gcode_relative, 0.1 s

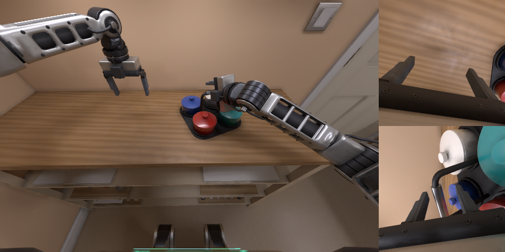R 553 -84 994, 81 36 -46, -42 -19 -89, 55. L 543 221 1001, 0 0 -100, 0 -100 0, 106. Base. Head 0 48. Camera 119 0 1276, 67 0 -74, 0 -100 0

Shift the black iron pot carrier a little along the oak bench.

T1 G91 G1 X0.4 Y-0.4 Z-0.1 A0.0 B0.0 C0.0 S15.2
